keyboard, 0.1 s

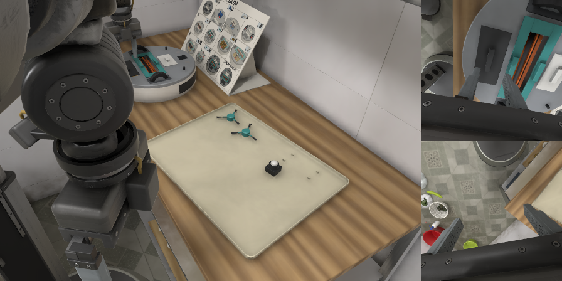R -97 333 220, 0 100 0, 16 0 99, 110. L -293 538 1104, 0 100 0, 90 0 44, 42. Base. Camera 668, 0 64 76, 100 0 0

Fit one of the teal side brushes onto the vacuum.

L> d16 s10
